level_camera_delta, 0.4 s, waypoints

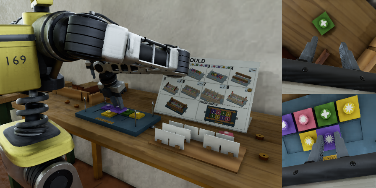R -98 315 880, 22 92 32, 82 0 -57, 23. L -275 291 1360, 7 92 38, 99 0 -17, 48. Base. Camera 1233, 0 29 96, 100 0 0

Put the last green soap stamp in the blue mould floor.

R500500500500500500491 L486523532501494500500 B500500500
